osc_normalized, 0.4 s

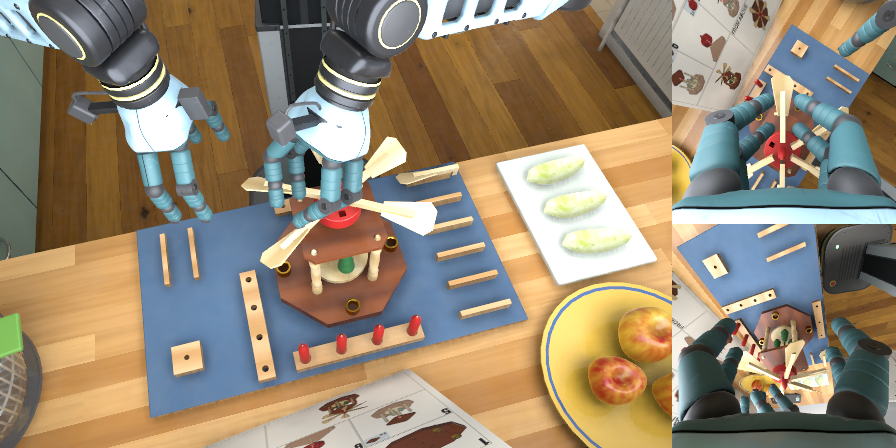R 509 -139 243, 3 18 -98, -99 14 0, 99, tips 19 -58 131, 19 58 131, -19 58 131, -19 -58 131. L 569 -20 253, 32 -36 -87, -75 -67 0, 20, tips 19 18 131, 19 -18 131, -19 -18 131, -19 18 131. Base. Camera 886 -4 738, -51 4 -86, 8 100 0

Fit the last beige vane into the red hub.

[0.000, 0.000, 0.000, 0.000, 0.000, 0.000, -0.77, 0.000, 0.000, 0.000, 0.000, 0.000, 0.000, 0.000, 0.000, 0.000, 0.000, 0.000, 0.000, -0.022, 0.029, 0.000, 0.007, -0.011, -0.028, 0.65, 0.000, 0.000, 0.000, 0.000, 0.000, 0.000, 0.000, 0.000, 0.000, 0.000, 0.000, 0.000, 0.000, 0.000, 0.000]
